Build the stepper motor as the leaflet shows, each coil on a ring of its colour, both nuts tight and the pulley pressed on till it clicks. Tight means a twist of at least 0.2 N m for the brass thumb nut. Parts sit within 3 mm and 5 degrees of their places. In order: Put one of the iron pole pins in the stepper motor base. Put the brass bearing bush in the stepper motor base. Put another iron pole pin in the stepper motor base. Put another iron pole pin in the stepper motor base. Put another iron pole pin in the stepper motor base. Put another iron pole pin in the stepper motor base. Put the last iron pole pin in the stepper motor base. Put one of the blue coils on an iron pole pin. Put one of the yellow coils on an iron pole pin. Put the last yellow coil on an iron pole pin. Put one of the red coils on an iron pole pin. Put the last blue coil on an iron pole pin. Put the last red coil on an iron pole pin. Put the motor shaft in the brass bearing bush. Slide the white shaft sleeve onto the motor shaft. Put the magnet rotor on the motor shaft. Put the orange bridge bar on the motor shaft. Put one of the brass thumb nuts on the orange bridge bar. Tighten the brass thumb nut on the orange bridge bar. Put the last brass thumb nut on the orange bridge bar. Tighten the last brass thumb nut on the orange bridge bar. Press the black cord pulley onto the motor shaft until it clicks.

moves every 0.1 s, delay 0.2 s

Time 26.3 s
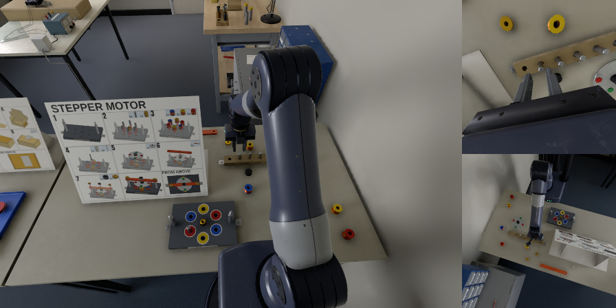C553 R510669384500600500600500506028e522550325 E497553

R503517498
R502518499
R502517499
R501513499
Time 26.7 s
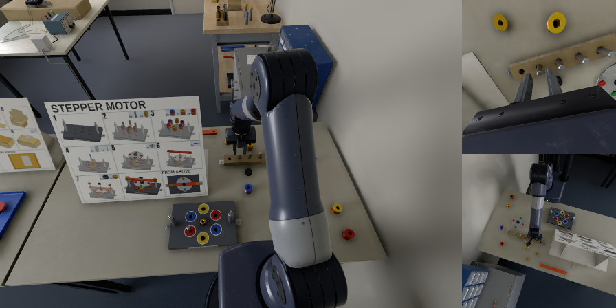C553 R511676383500600500600500506028e522553328 E497553

R501508499
R500504499
hold
hold
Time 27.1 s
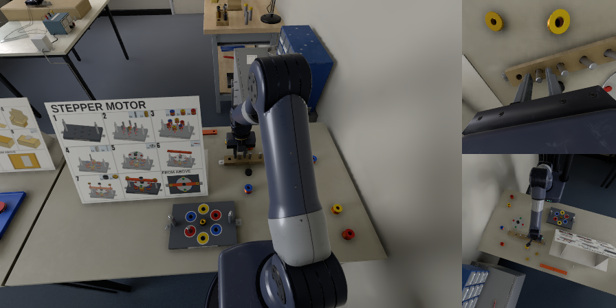C553 R512680383500600500600500505028e522556330 E497553

R501499500500500500479
hold
hold
hold
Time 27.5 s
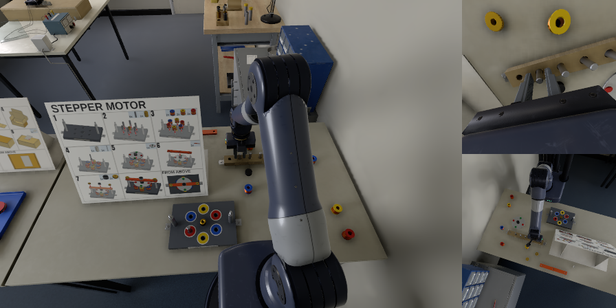C553 R512681383500600500600500506017e522556331 E497553

hold
hold
R501497499
R501488498
R501478497
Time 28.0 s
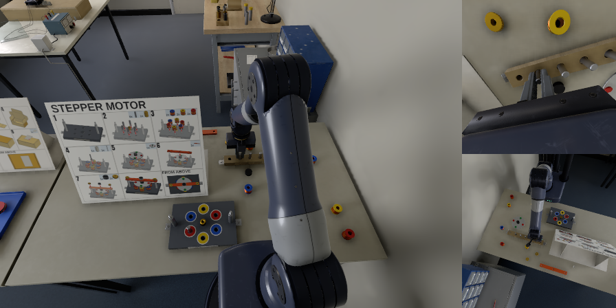C553 R512680383500600500600500506011e522556330 E497553

R506472487
R512473474
R513482460
R509493451
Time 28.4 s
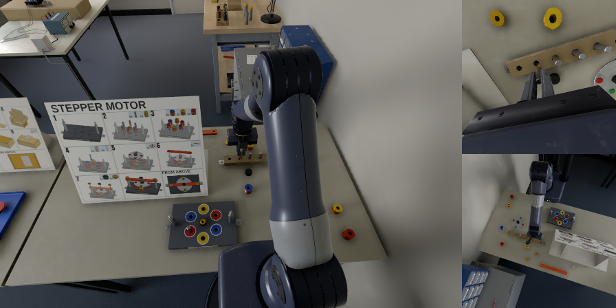C553 R514670378500600500600500506011e524547322 E497553

R498499447
R486500447
R478499449
R474499451
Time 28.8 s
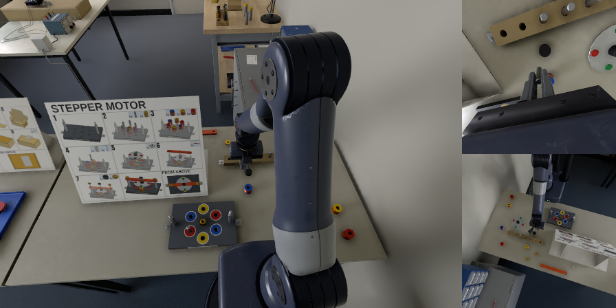C553 R513668356501600500600499506011e524539311 E497553

R472499453
R471499454
R471499454
R470499454
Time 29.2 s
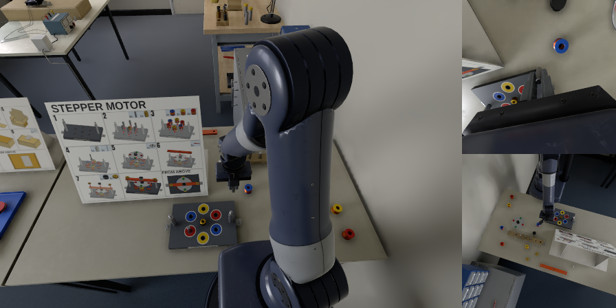C553 R500668335501600500600499506011e517534300 E497553

R470499454
R471500455
R471501456
R474503460
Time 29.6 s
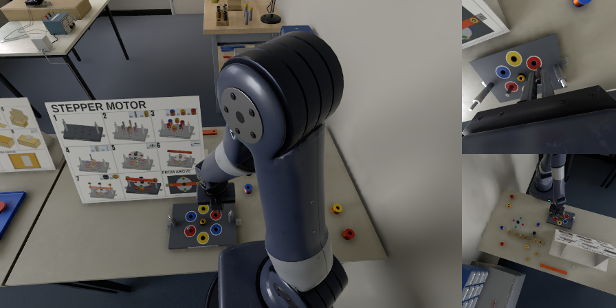C553 R487668316501600500600499506011e510532290 E497553

R480508469
R487511480
R493509490
R498505497
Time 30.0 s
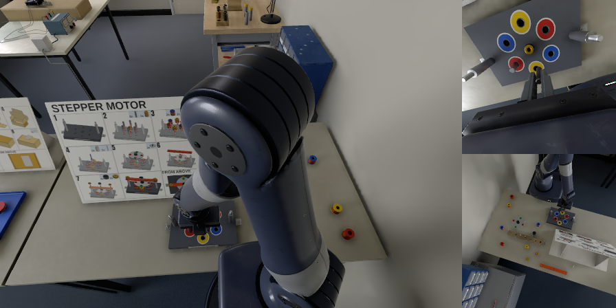C553 R477671302500600500600500506011e503533285 E497553

R500502500
hold
hold
R501500500
hold
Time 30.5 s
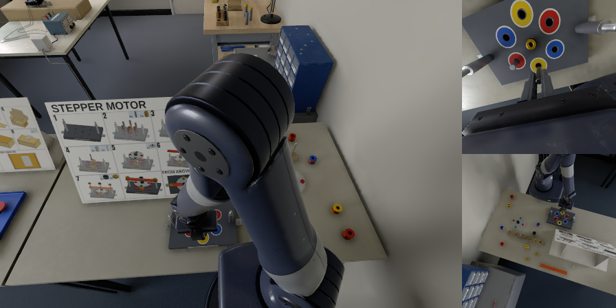C553 R476673301500600500600500505011e501534285 E497553

R501504500
R500508500
R500509500
R501508500
R501509500
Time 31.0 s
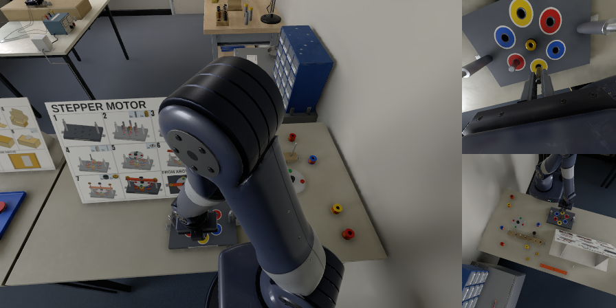C553 R476676301500600500600500505011e498536287 E497553

R501510500
R501507500
R501504500
hold
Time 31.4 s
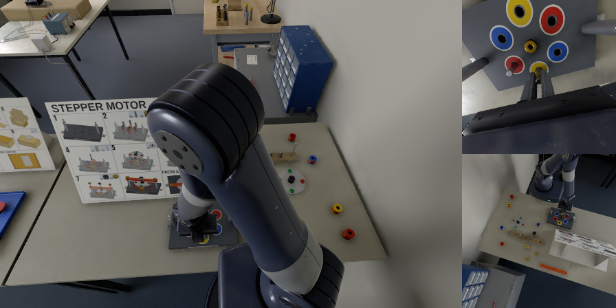C553 R476680301500600500600500506011e494539290 E497553

R501500500
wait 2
R501500500500500500510
R501500500500500500509
hold
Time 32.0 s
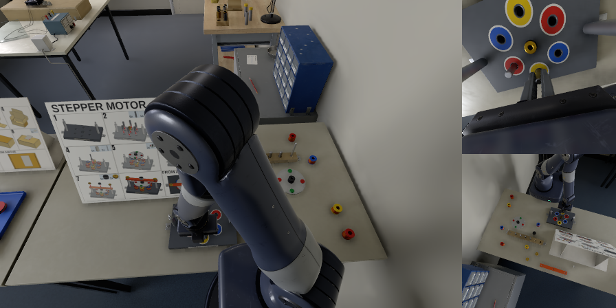C553 R476680301500600500600500505011e493539290 E497553

hold
R501493500
R501483500
R505475506
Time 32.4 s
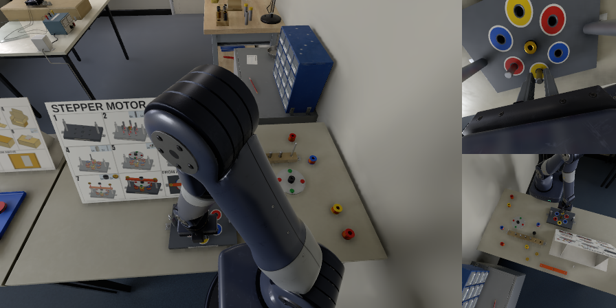C553 R476680301500600500600500506020e494539289 E497553

R511473518
R518478532500500500508
R523488542
R525495547
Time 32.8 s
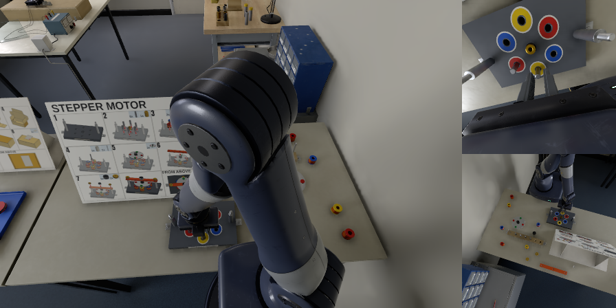C553 R479670307500600500600500506020e507532288 E497553

R526498548
R527498549
R527497549
R526497549
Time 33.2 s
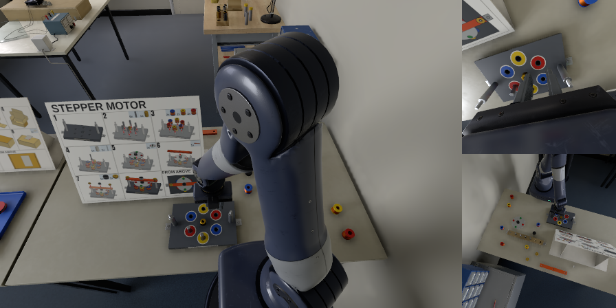C553 R490667327500600499600500506028e514533297 E497553

R526497549
R527497549
R527497548
R526498548
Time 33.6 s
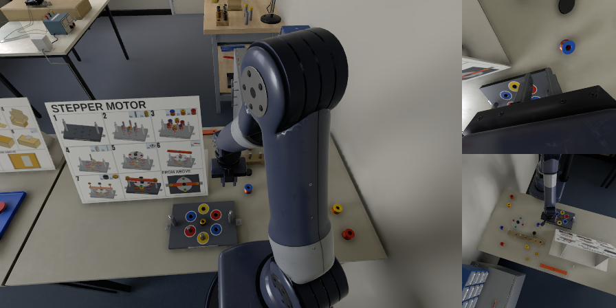C553 R502666348500600499600500506028e520537306 E497553

R526498549
R525498547
R524500546
R520504537
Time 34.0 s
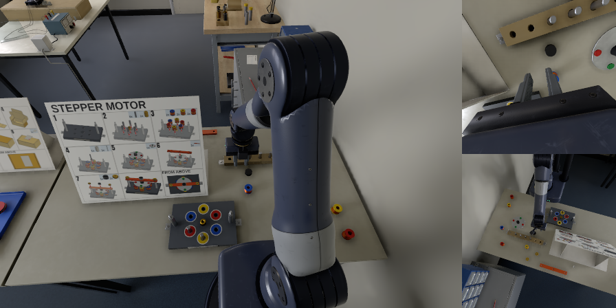C553 R514665369500600500600500506028e526542317 E497553

R515508526
R509509515
R503507505
R501503500
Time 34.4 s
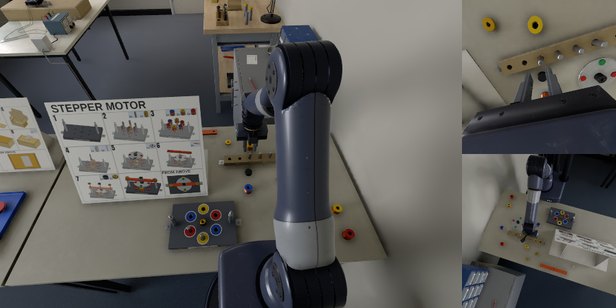C553 R522667383500600499600500506028e528549325 E497553

hold
hold
R500500499500500501500
R500501499
R501509499
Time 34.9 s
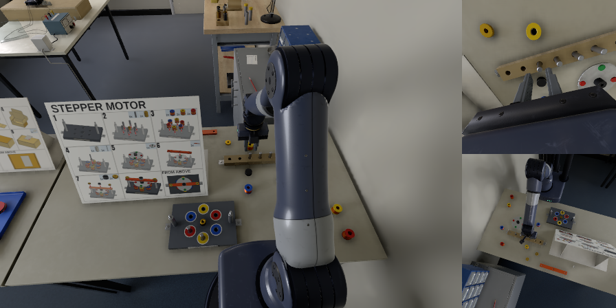C553 R522669384501600500600500506028e529549325 E497553

R502518499
R502522498
R501522499
R501516499
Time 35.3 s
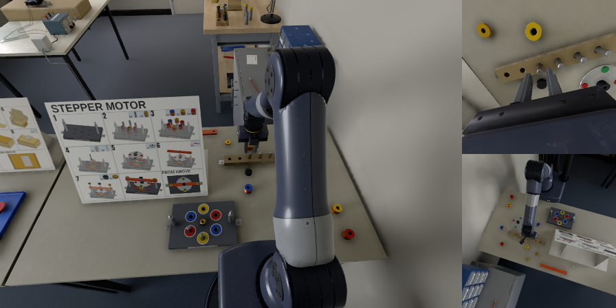C553 R523674384500600500600500506028e528553329 E497553

R501508499
R501502499
R500500499
R500499499500500500480
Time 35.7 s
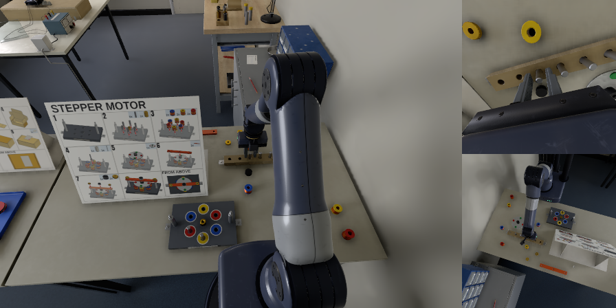C553 R523680384500600500600500506028e528555331 E497553

hold
hold
hold
R501498499
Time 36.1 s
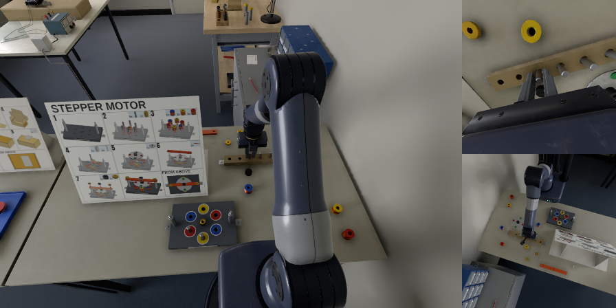C553 R523680384500600499600500506012e528555331 E497553

R501489499
R500478498
R496472488500500500490
R491472477
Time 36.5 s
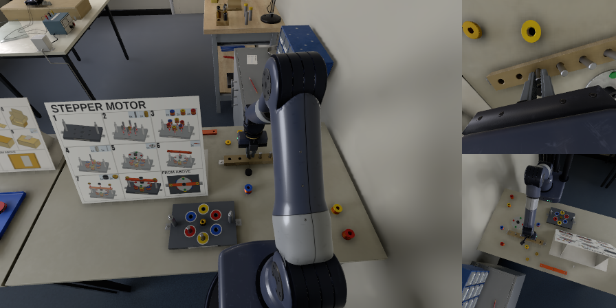C553 R523677384500600500600500506011e528553329 E497553

R486482463
R482494454500500500500
R480498451
R478499451
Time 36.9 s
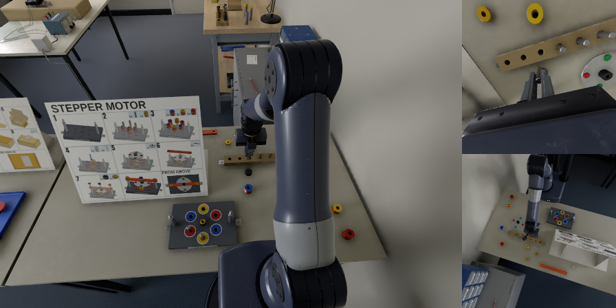C553 R518668372500600500600500506011e526543318 E497553

R476499452
R473499455
R469499457
R466499460
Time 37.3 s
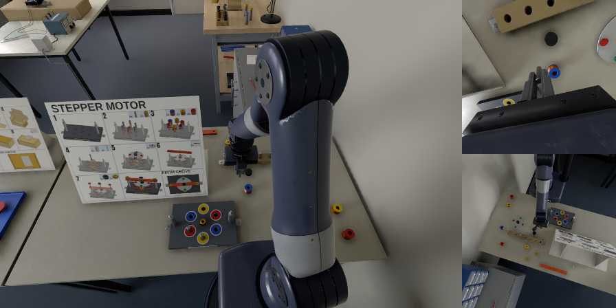C553 R507668351500600500600500506011e520537307 E497553

R462499465
R459499468
R456499471
R455500473
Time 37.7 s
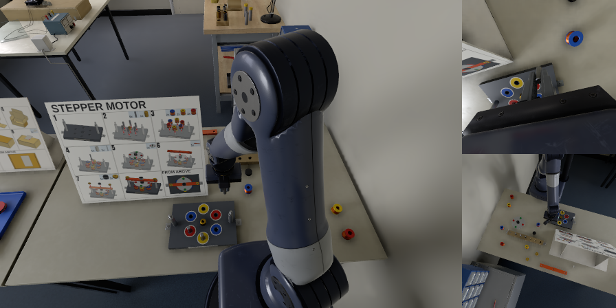C553 R491668335500600500600500506011e511535299 E497553

R457502476500500500500
R460504478
R470507484
R481510490
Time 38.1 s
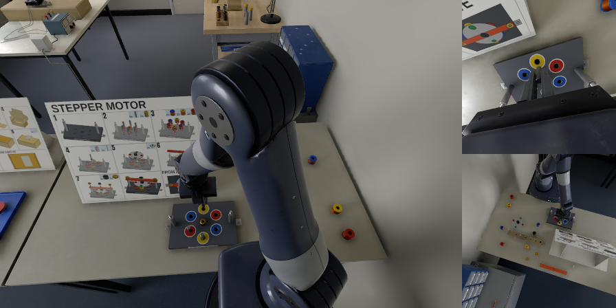C553 R471669324501600501600499506011e501537294 E497553

R491509496
R497505499
R500502500
hold
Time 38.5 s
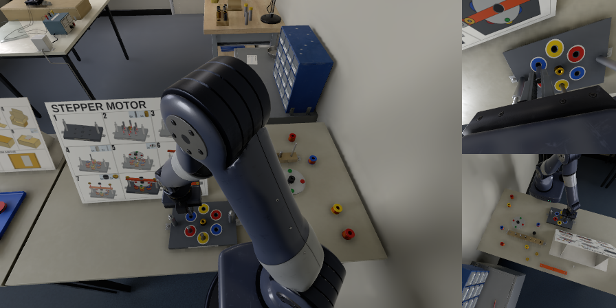C553 R464672320500600500600500506011e496540294 E497553

hold
hold
R502503500
R503508500
R502509500
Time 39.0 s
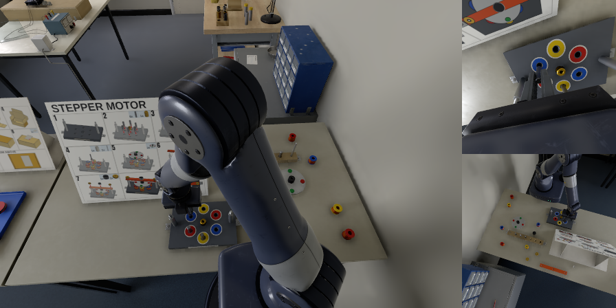C553 R464673320500600500600500506011e496540295 E497553

R501508500
R501509500
R501510500
R501508500
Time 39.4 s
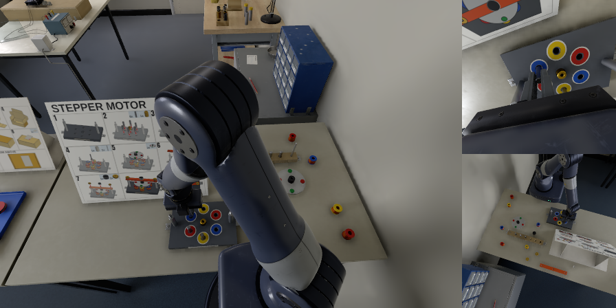C553 R464677320500600500600500506011e493542297 E497553

R501504500
hold
R501500500
hold
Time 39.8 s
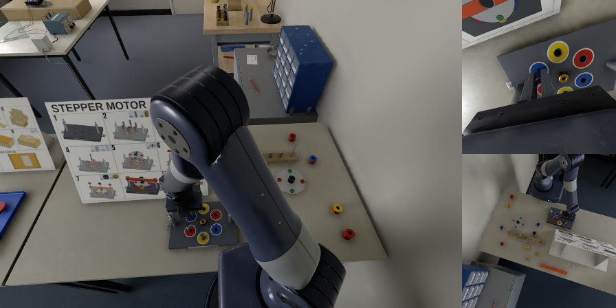C553 R464680320500600500600500506011e492544298 E497553

hold
R501499500500500500510
hold
hold
R501500499
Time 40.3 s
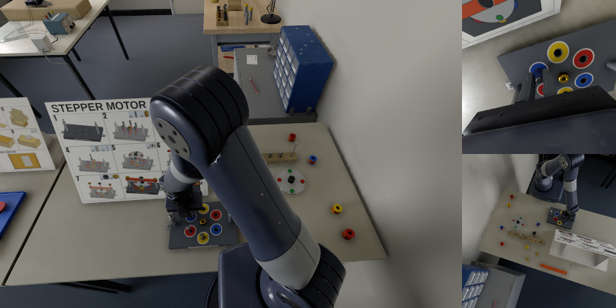C553 R464680320500600500600500506021e491544298 E497553

R501498499
R501489499
R502478501
R506467504
R512463510
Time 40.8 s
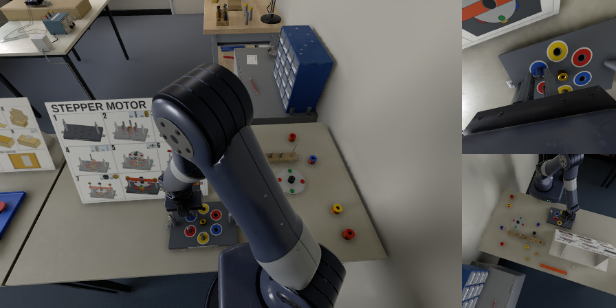C553 R465676320500600500600500506021e495541296 E497553

R523472520
R532484530500500500507
R537492535
R539496536
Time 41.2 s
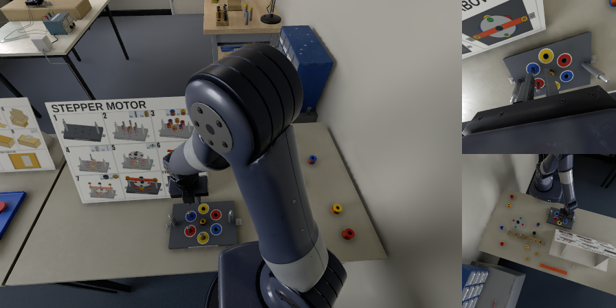C553 R473664329500600500600500506025e507535294 E497553

R539497537
R539497538
R538497536
R539497536
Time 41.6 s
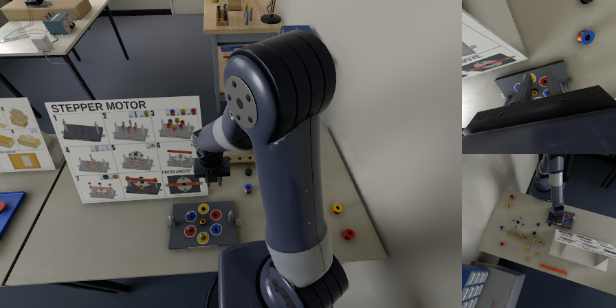C553 R490662344500600500600500506028e515535301 E497553

R539497536
R539497537500500500500
R538498537
R539498537
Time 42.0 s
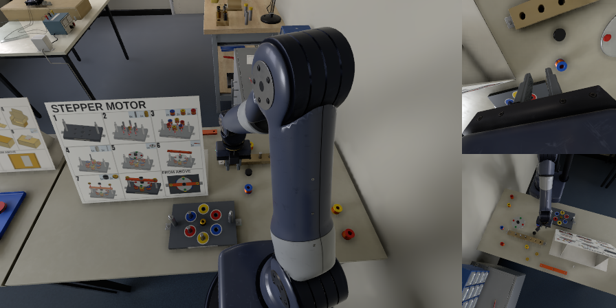C553 R507661360500600500600500506028e523537308 E497553

R538498535
R538499535
R535505533
R530512528
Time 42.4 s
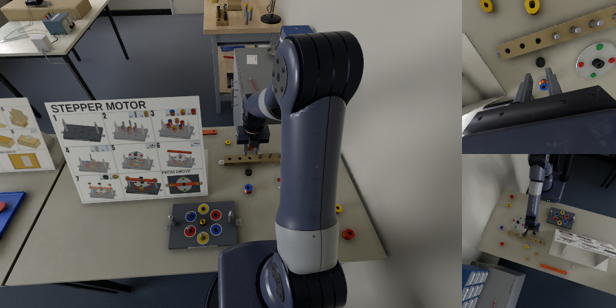C553 R525660376500600500600500506028e531541316 E497553

R520517518
R510519508
R503514502
R501507500
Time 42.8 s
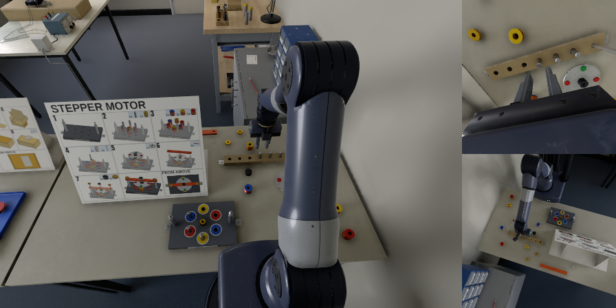C553 R534667384500600499600500506028e535548325 E497553

hold
hold
hold
hold
hold
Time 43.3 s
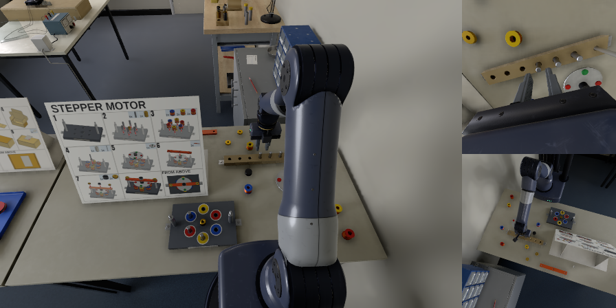C553 R534669385500600500600500506028e535549326 E497553

R500499499
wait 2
R500509498
R499518498
R500523498
R500522499
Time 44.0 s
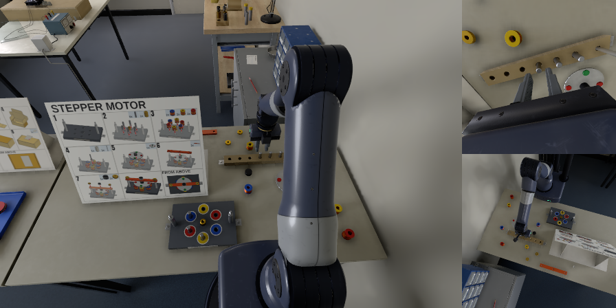C553 R534673384500600500600500506028e534551328 E497553

R500515499
R500508499
hold
R501500499
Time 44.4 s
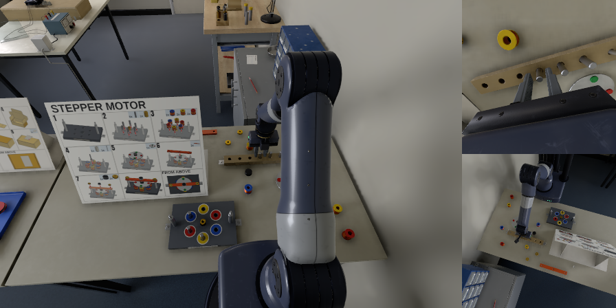C553 R533680384500600500600500506028e534555331 E497553

R501499499500500500480
hold
hold
hold
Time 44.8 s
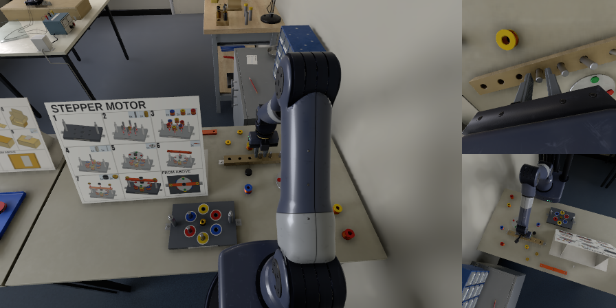C553 R534680384500600500600500506017e534555331 E497553

hold
hold
R500497500
R500488499500500500490
R499477497
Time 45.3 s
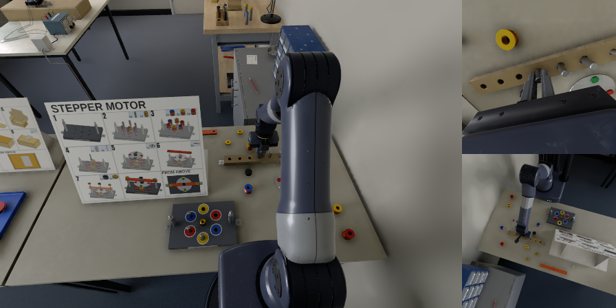C553 R534680384500600500600500506011e534555331 E497553

R492472489
R482473479
R473483468
R467494461
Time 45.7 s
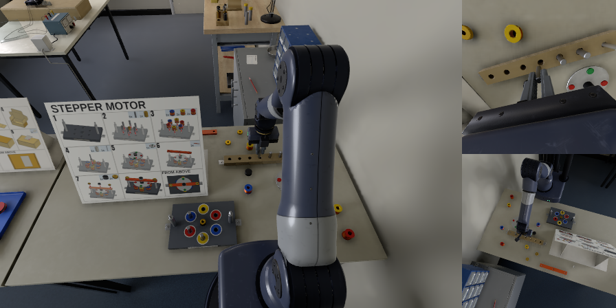C553 R530670380500600500600500506011e532547324 E497553

R464499458
R464499458
R464499457
R465499458
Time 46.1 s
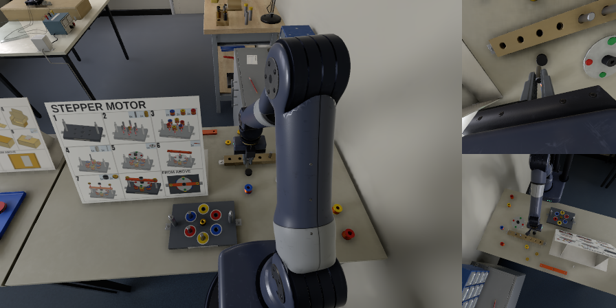C553 R514668363501600500600499506011e524541314 E497553

R465499459
R464499458
R466499457
R468499456
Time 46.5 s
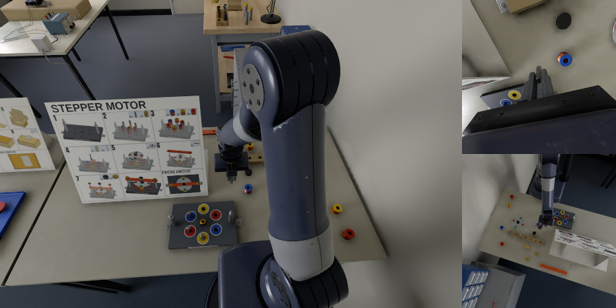C553 R498668345501600500600499506011e516537305 E497553

R474499453
R480499450
R494501450500500500500
R505503454
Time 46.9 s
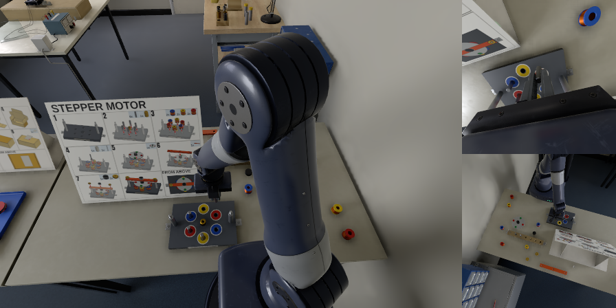C553 R485668324500600500600500506011e510534294 E497553

R509507465
R507511478
R504510489
R502506497
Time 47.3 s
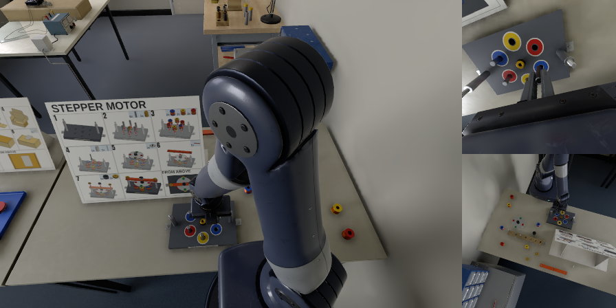C553 R487671309500600500600500506011e508533289 E497553

R501502500
hold
R501500500
hold
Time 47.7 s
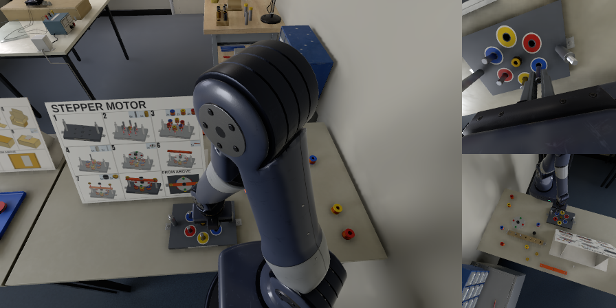C553 R487673308500600500600500506011e506533290 E497553

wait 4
R502500501
hold
R501499500
hold
R500502499
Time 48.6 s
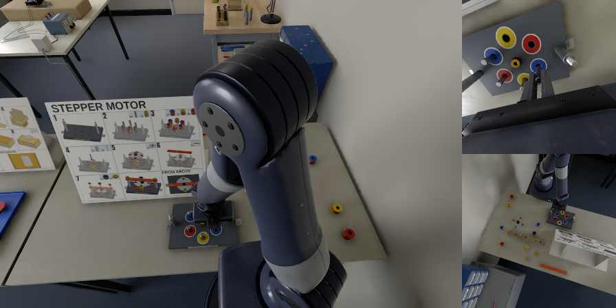C553 R488673308500600500600500506011e506534291 E497553

R500506498
R500508498
R500508499
R501509499
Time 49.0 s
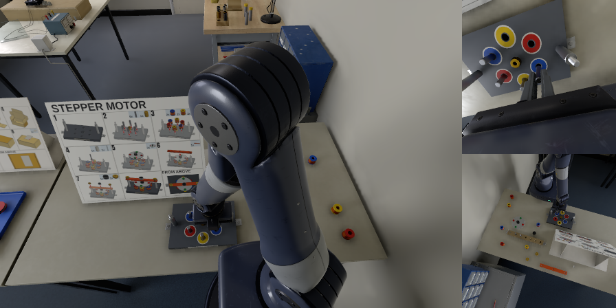C553 R487675308500600500600500506011e504535292 E497553

R501509500
R501508500
R500506500
R501503500
